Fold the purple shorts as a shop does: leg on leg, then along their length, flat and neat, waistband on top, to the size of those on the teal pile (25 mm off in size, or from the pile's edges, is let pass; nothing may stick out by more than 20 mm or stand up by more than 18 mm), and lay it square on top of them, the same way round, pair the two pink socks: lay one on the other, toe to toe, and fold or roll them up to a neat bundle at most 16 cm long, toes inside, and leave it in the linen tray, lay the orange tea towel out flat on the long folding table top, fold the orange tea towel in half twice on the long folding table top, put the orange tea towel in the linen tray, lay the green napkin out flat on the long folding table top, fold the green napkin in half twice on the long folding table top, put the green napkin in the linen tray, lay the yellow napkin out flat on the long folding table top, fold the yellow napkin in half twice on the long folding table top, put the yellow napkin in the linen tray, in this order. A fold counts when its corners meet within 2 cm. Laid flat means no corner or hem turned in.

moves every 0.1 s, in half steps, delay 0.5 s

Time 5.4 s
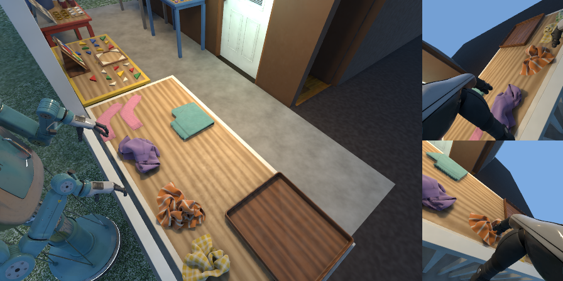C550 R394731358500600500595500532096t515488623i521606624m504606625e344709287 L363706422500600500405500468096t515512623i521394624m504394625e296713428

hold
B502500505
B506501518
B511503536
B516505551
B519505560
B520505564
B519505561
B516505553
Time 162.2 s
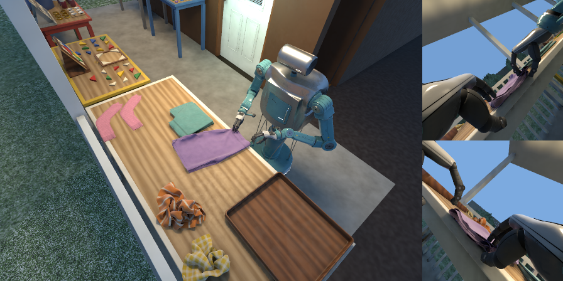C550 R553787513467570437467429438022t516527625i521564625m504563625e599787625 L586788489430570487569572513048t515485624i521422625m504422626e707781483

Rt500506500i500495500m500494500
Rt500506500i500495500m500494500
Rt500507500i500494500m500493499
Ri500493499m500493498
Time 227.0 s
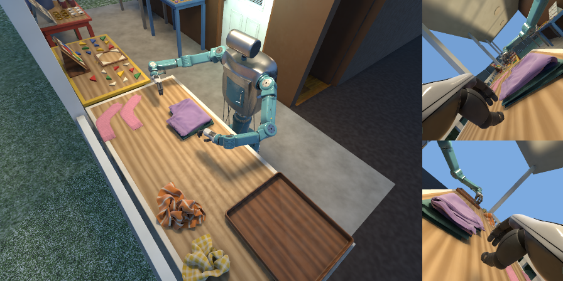C550 R413767585517585450527447420026t515526624i521567625m504567625e459742657 L495767476457585530570553452026t515474624i521433626m504433625e594748478

Lt545449468i505439477m500435491
Lt520443457i504455476m501435478
Lt495453463i502478483
Li501491492
Lt489489493i500494494m500492492
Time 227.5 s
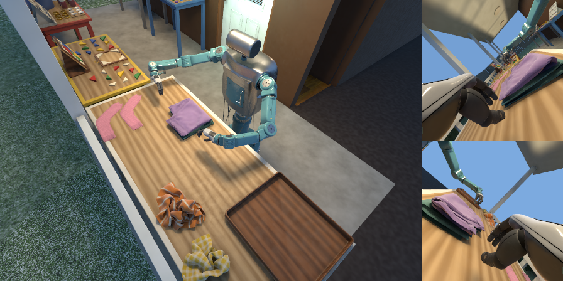C550 R413767585517585450527447420026t515526624i521567625m504567625e459742657 L495767476457585530570553452031t533466624i522416627m504425628e594748478

Lt493497500i500496496m500495495
Rt504502501i500505501m500501500 Lt497499500m500496497
Rt528515497i501524501m499513504 Lm500498498
Rt547534485i503548493m499535504 Li500500499m500498498
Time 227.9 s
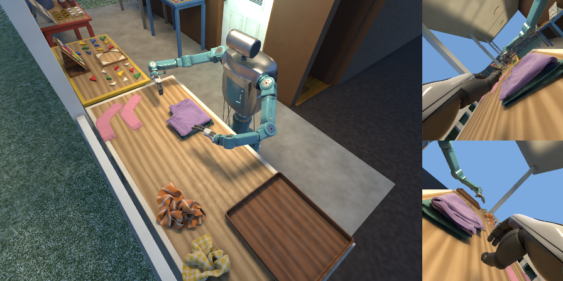C550 R413767585517585450527447420026t515526624i521567625m504567625e459742657 L495767476457585530570553452029t565402577i526361602m505355609e594748478

Rt545551468i505562478m500565491
Rt520558457i504548475m501565478 Lm500499499
Rt494547463i502527480
Rt485528478i501510490
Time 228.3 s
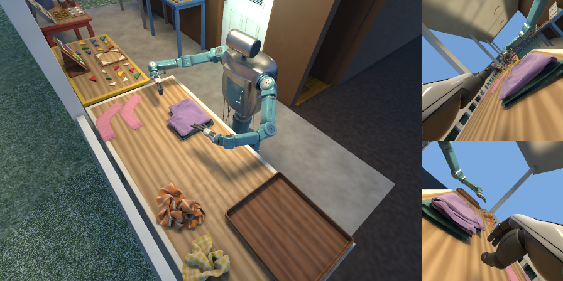C550 R413767585517585450527447420027t518527625i521570625m504568625e459742657 L495767476457585530570553452029t556396575i527356597m505348603e594748478

Rt489511493i500505494m500509491
Rt495503498m500506494
R512500497500498500500t497501501 L502500511500502500500
R532502494502496501500t499500500m500502498e510502527 L505500534498504499500
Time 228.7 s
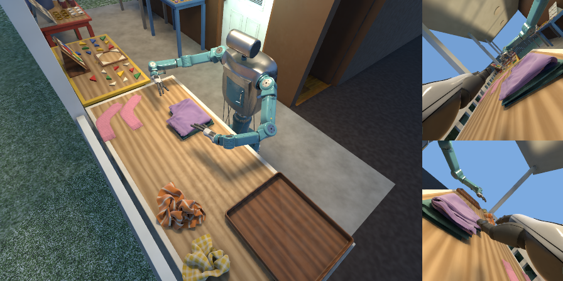C550 R413767585517585450527447420037t571586587i526636605m504639615e459742657 L495767476457585530570553452030t556396574i527357596m505347602e594748478

R557504491502492501500 L508502556498508499500
R578506489502490501500 L513504575498510499500
R591510486501488498500t499501500 L515508584500512497500e523506502
R592512484501488498500 L512512584500514497500
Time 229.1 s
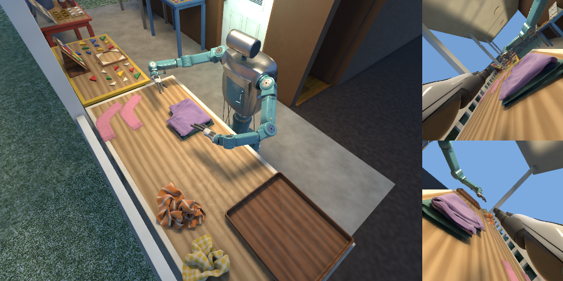C550 R414767585517585450527447420029t557603574i526643597m505652603e459742657 L495767476457585530570553452030t556396574i527357596m505347602e594748478

R588514483502486501500 L509514582498514499500
R582516481502486501500t501500500 L505516579500514500500
R576518482502486501500 L505518576500514500500
R572524484501486498500 L505522574500514497500
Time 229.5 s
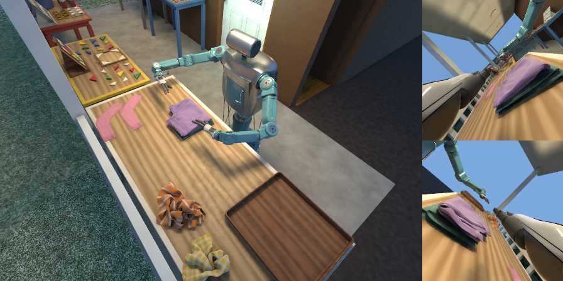C550 R427768583519586452532449420030t557603574i526643597m505653602e463744667 L497768489460586532568551447030t556396574i527357596m505347602e599750478

R566528485501488498500e505508506 L503526570500512497500
R562530484502488501500t498501500 L502528567498512499500e488514506
R559536485502488501500 L502538564498512499500
R555548487502488501500 L500550560498512499500
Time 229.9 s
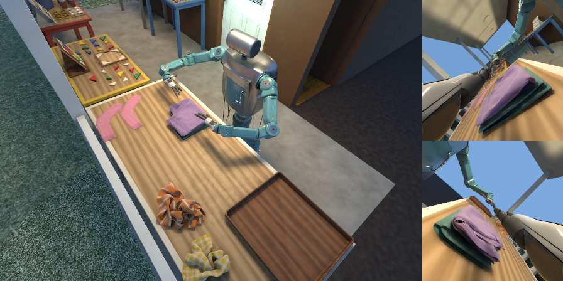C550 R445771579523587456540450423030t557604574i526643597m505653602e466747672 L499771506464587535562550440030t556396574i527357596m505347602e599752480

R544552488500490500500t501500500 L500556553500512500500
R532544491500492500500 L499546537500508500500
R521528496500494500500 L499530522
R508512499t499500500 L498512509500502500500
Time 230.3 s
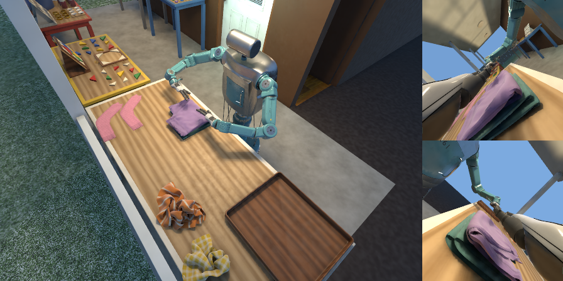C550 R459777576526588459547452426030t556604574i526643596m505653602e468749672 L500777521468588537557548434030t556396574i527357596m505347602e597756482

hold
Rt499500500
R500500500
hold
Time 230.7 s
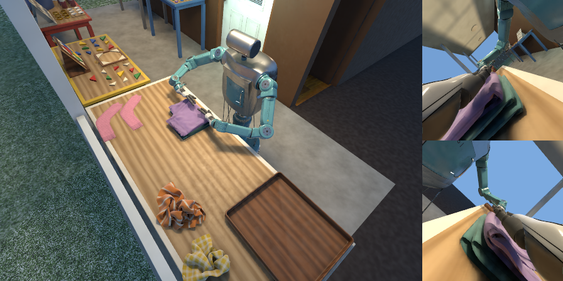C550 R467787574529588461552452429030t557604574i526643596m505653602e469754671 L500787530471588538553548430030t556396574i527357596m505347602e595761485

Rt499501500
R501502498t501500500 L500504500
R500508497t501500500 L500508497
R500512497t500499500 L498512499
